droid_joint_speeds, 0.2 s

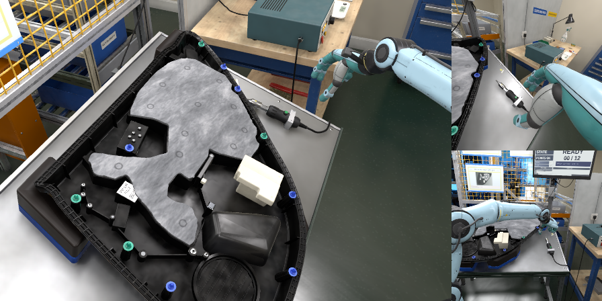R joints 50 -9 17 90 16 34 14, 719 -444 1107, 44 10 -89, 40 -91 9, 74, tips 18 10 148, 28 102 149, 7 102 149, -12 48 79, -25 46 71. Camera 601 593 1830, 26 -66 -70, -93 -38 0

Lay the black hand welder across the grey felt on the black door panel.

[-0.02, 0.33, 0.08, -0.13, -0.26, -0.35, 0.67, 0.38, -0.002, 0.029, -0.003, 0.000, -0.008, 0.000, 0.000, -0.010, -0.002, 0.000, -0.002, -0.005, -0.001, 0.000, -0.005]
